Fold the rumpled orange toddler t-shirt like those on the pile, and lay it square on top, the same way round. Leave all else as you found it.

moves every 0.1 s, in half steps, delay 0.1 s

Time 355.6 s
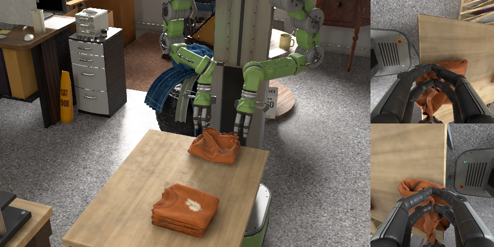C531 R518740647494595468532532589000t519495647i518505647m482509643r482493643e485679736 L558739633484594470470467410000t519503647i518494648m482496645r482511647e633676694

R486460462503500498500 L486458462503500498500
R484460458504500500500 L484458458503500498500
R482458455504500500500 L485460453505500497500
R483458452506500499500 L486462450505500497500
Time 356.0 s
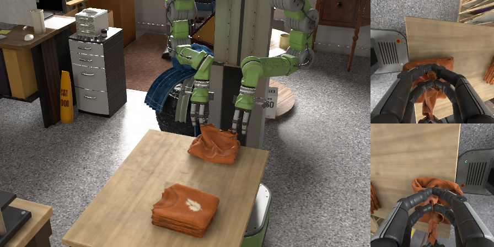C531 R515731639495596471532529590000t519495647i518505647m482509643r482493643e493681731 L555730625485595473470469410000t519503647i518494648m482496645r482511647e623679693

R483460449506500499500 L485462448505500497500
R484462447506500499500 L484460447506500499500
R481466441506500499500 L481464441508500498500
R479472438508500498500 L477470435508500498500
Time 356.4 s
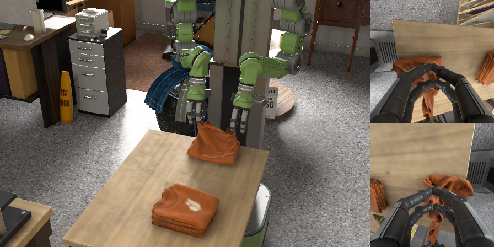C531 R512724630497597475533525591000t519495647i518505647m482509643r482493643e500683719 L553723616486596476470473409000t519503647i518494648m482496645r482511647e611682687

R476480433508500498500 L473476430507500496500e436508426
R475484428508500498500 L473480430507500496500e438506421
R475492428508500498500 L473490430508502498500e443500422
R475500428508500498500e501496413 L474502431508502498500
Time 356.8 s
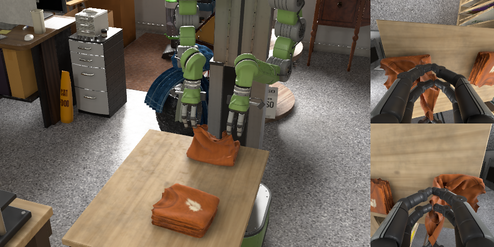C531 R506719614499598481533518593000t519495647i518505647m482509643r482493643e503682701 L547717600489598483469480407000t519503647i518494648m482496645r482511647e597683671

R476512430506500499500e498496417 L476516433508500498500
R477520432506500499500e494496421 L476524433508500498500e476498461
R480528437506498499500e496494458 L479532438505500497500e466488441
R483536442506498499500 L481538441505500497500
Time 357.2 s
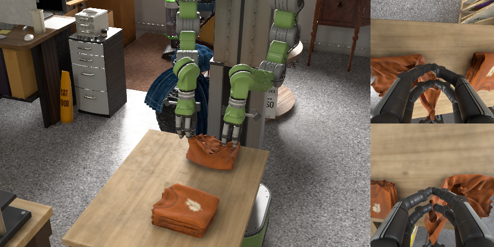C531 R501722599501599487533512594000t519495647i518505647m482509643r482493643e503681683 L542722585490599489468487406000t519503647i518494648m482496645r482511647e588682656

R484542447506500499500 L482542448505500497500
R483544449503500498500 L484542451503500498500
R486546454503500498500 L484542454504500500500
R488546458503500498500 L487542459504500500500
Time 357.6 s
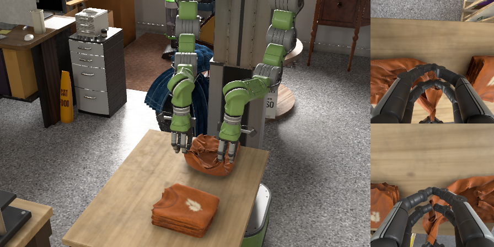C531 R498730589502600492533507594000t519495647i518505647m482509643r482493643e501678671 L538729575493600494467492406000t519503647i518494648m482496645r482511647e581680645

R489544462503500498500 L487540463503500498500
R490544464503500498500 L486538466503500498500
R491542466503500498500 L487538468502500499500
R492540467502500499500 L490538469502500499500
